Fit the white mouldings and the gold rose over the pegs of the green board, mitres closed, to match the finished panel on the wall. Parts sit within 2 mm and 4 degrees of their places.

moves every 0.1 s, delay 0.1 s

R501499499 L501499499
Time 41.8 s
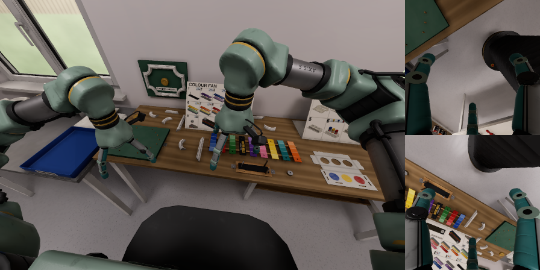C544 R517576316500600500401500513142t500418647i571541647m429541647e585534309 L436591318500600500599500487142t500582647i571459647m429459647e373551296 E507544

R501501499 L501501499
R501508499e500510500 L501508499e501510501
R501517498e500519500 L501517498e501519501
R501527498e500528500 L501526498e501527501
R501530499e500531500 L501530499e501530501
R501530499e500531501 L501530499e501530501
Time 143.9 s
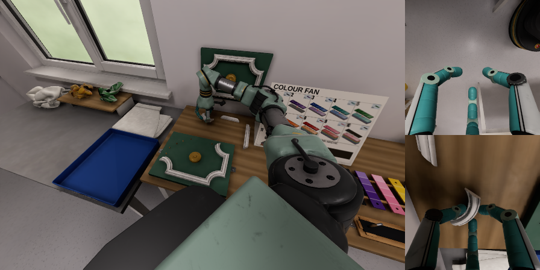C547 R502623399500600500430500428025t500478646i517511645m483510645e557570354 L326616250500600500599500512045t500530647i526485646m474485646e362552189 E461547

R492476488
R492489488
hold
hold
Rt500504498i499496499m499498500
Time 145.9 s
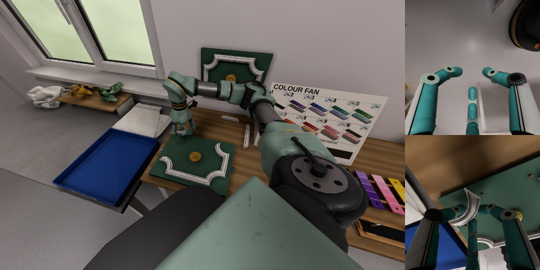C547 R474615360500600501541501409026t500478646i517510645m483510645e546565357 L326616250500600500599500512045t500530647i526485646m474485646e362552190 E461547

R494517490499490501500
R499512497
hold
hold
hold
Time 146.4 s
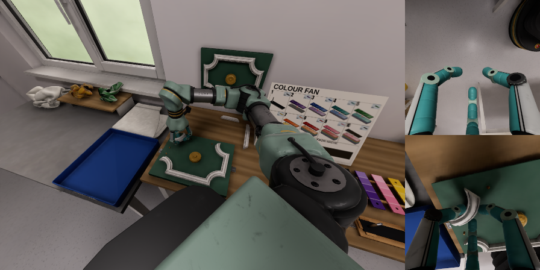C547 R471621356499600500552500415026t500478646i517510645m483510645e542568357 L326616250500600500599500512045t500530647i526485646m474485646e362552189 E461547

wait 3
R502502499
R502505499
R501508499501501500500
R501508500
R501508500
R502508499500500500500
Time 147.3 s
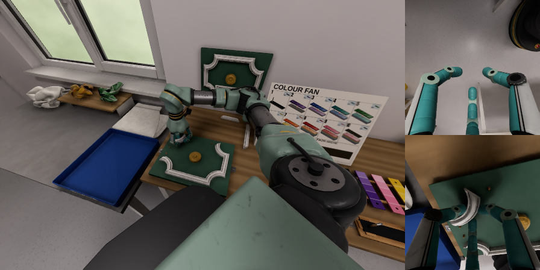C547 R472623356499600500552501414026t500478646i517510645m483510645e542569356 L326616250500600500599500512045t500530647i526485646m474485646e362552189 E461547

R502506499
R501504499
hold
hold
Rt500502500i499498500m500499500
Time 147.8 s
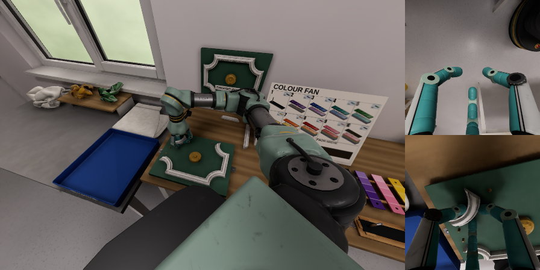C547 R472626356499600500552501414026t500478646i518510645m483510645e542571356 L326616250500600500599500512045t500530647i526485646m474485646e362552190 E461547

Rt500500501i499500500m500500501
R500500500t500498500i501501500m499501500
Rt500497500i503501500m497501500
Rt500495500i504501500m496502500
Rt500495500i504501500m495502500
Rt500495500i504501500
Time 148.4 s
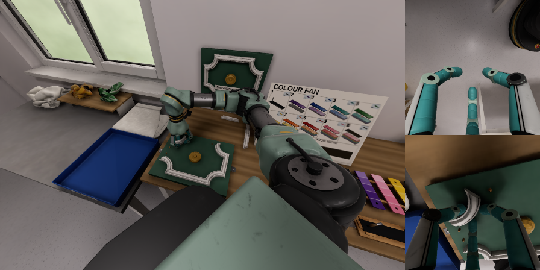C547 R471626356499600500552501414028t500477646i518512645m482511645e542571356 L326616250500600500599500512045t500530647i526485646m474485646e362552190 E461547

Ri504501500m496502500
Rt500497501
Ri503501501m497501501
R502493500i502501501
R503482500
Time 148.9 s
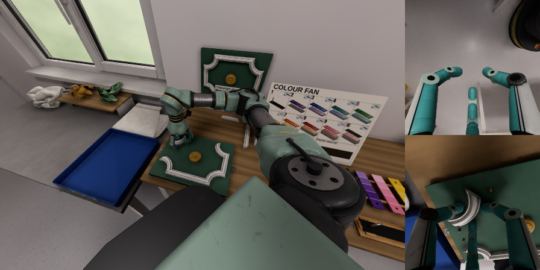C547 R471626356499600500552501414038t500472645i523513645m477513645e542571356 L326616250500600500599500512045t500530647i526485646m474485646e362552190 E461547

R510472504500506500500t500501500i499500500m501500500
R523469509500516500500t500504499i495498499m504498499
R537475516500528500500t500501500i499500500m501500500
R547486522500536500500t500503499i496498499m504497499
R553495526499541500500t500500501i500500501m500500501
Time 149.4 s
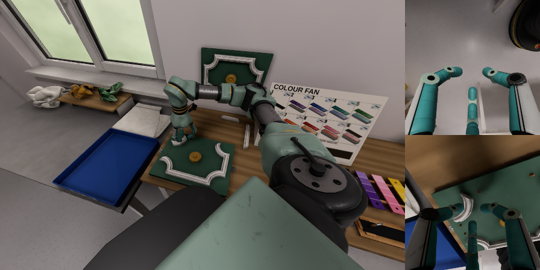C547 R478616359500600501537501407036t500473646i521512645m478513646e548566357 L326616250500600500599500512045t500530647i526485646m474485646e363552189 E461547

R556499527499542500500t500503499i497498499m504498499
R555500527500543500500t500500501i500500501m500500501
R553499527500543500500i502501501m498501501
R551499528500543500500
R552498529500542500500
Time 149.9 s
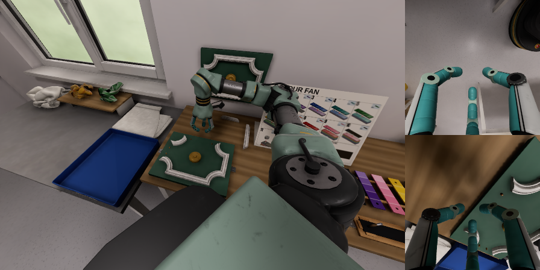C547 R501615370499600500474500403033t500474646i521512646m479512646e568565352 L326616250500600500599500512045t500530647i526485646m474485646e362552189 E461547

R553498530500542500500t500501500m500500501
R555498529500542500500m501500500
R555499528500543500500t500503499i497498499m503498499
R554500527500542499500t500501500i499500500m501499499
R549501526500539499500t500502499i498499499m503498499
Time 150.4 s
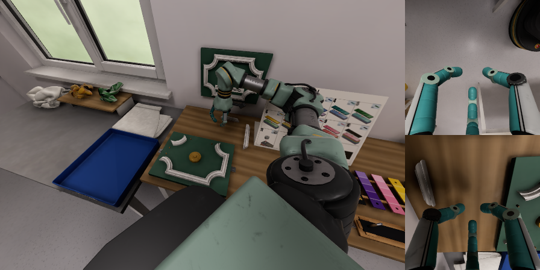C547 R521615382499600500425499434035t500475647i522513646m478513647e583563345 L326616250500600500599500512045t500530647i526485646m474485646e362552190 E461547

R543502523500534500500t500500501i500500501m500500501
R532505517500525500500
R519510510501515500500m499501500
R509511503500507499500
hold
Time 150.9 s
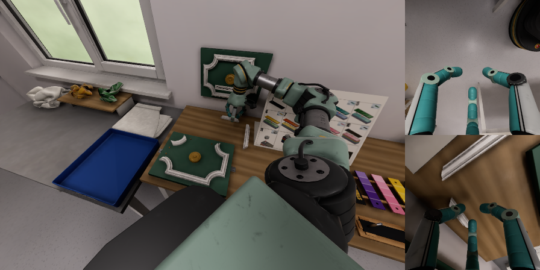C547 R541617393499600500402499481032t500476647i521512647m480512647e589562341 L326616250500600500599500512045t500530647i526485646m474485646e362552190 E461547

hold
R500499499501500500500
hold
hold
hold
